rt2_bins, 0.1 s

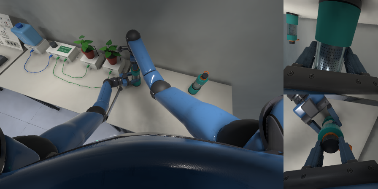R 631 2 222, 0 0 -100, 100 -6 0, 38. L 630 5 96, 37 -91 -21, 93 38 0, 66. Base. Camera 93 -4 850, 44 -3 -90, -7 -100 0

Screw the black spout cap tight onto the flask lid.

0 128 128 128 128 128 128 43 128 128 128 128 128 128 104 128 128 128
